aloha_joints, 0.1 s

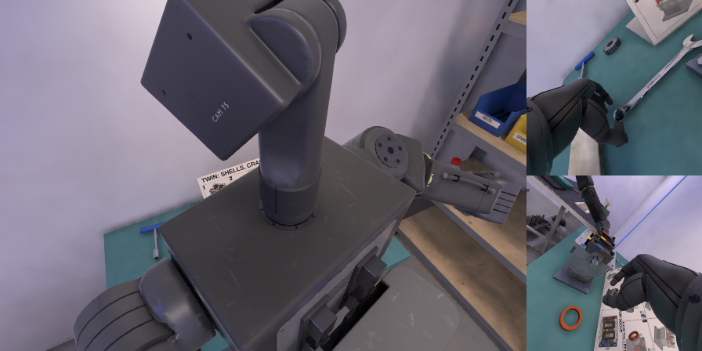R joints -56 45 30 112 110 -61 -93, 228 -353 241, 11 23 -97, 42 87 25, 11, tips 12 23 105, 13 56 105, 6 37 62, -8 34 55, -18 33 50. L joints -4 8 -30 74 -17 -33 36, 398 93 11, 0 0 -100, -99 14 0, 21, tips 13 -16 91, 14 -63 91, 5 -36 62, -8 -34 55, -18 -33 50. Torso joints 937. Base. Camera -97 145 976, 56 -42 -72, -64 -77 -4
[-0.062, 0.140, -0.523, 1.286, -0.299, -0.582, 0.620, 0.26, 0.013, -0.016, 0.091, 0.014, -0.063, 0.091, 0.005, -0.036, 0.062, -0.008, -0.034, 0.055, -0.018, -0.033, 0.050, -0.982, 0.789, 0.532, 1.949, 1.923, -1.070, -1.627, 0.13, 0.012, 0.023, 0.105, 0.013, 0.056, 0.105, 0.006, 0.037, 0.062, -0.008, 0.034, 0.055, -0.018, 0.033, 0.050, 0.937, 0.000, 0.000, 0.000]

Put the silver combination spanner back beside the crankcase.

[-0.052, 0.129, -0.518, 1.244, -0.312, -0.555, 0.629, 0.26, 0.013, -0.016, 0.091, 0.014, -0.063, 0.091, 0.005, -0.036, 0.063, -0.008, -0.033, 0.056, -0.018, -0.033, 0.050, -0.982, 0.789, 0.532, 1.949, 1.923, -1.071, -1.627, 0.13, 0.012, 0.023, 0.105, 0.013, 0.056, 0.105, 0.006, 0.037, 0.062, -0.008, 0.034, 0.055, -0.018, 0.033, 0.050, 0.937, 0.000, 0.000, 0.000]
